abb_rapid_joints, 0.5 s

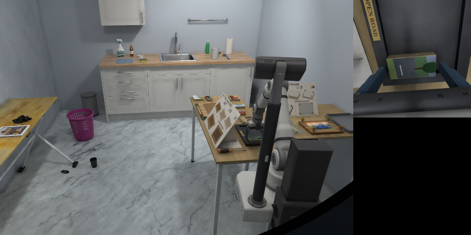R joints -1 37 103 0 40 -5, 598 13 853, 0 0 -100, 12 -99 0, 107. Torso joints 465. Base. Camera -1052 489 1802, 90 5 -44, 5 -100 0
MoveAbsJ [-1.5,36.6,103.0,-0.3,40.4,-5.1], vmax, fine, tool0;
g_MoveTo 107.3;
Set_torso [465.2];
Set_base [0.0,0.0,0.0];

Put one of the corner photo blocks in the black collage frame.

MoveAbsJ [-1.5,36.3,102.9,-0.3,40.9,-5.1], vmax, fine, tool0;
Set_torso [517.0];
